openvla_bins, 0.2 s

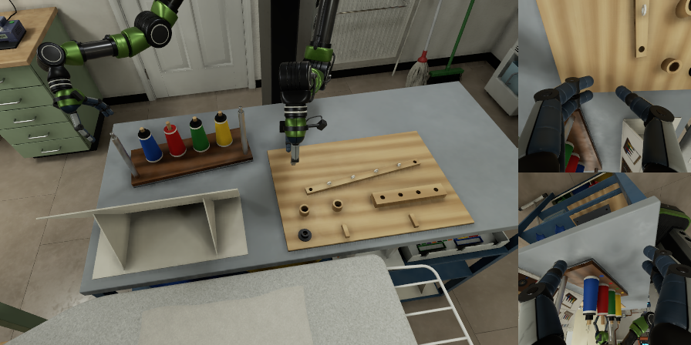R -543 -163 1046, 45 58 68, 13 -79 60, 110, tips 0 -65 146, 12 62 147, -12 63 147. L 101 -54 919, 4 59 81, 1 81 -59, 32, tips 0 25 145, 12 -24 146, -12 -24 146. Base. Camera 813, -4 -60 -80

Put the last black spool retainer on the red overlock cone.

128 128 128 128 128 128 223 128 128 128 128 128 128 128 128 128 134 157 110 129 126 127 64 128 128 128 128 128 128 128 128 128 128 128 128
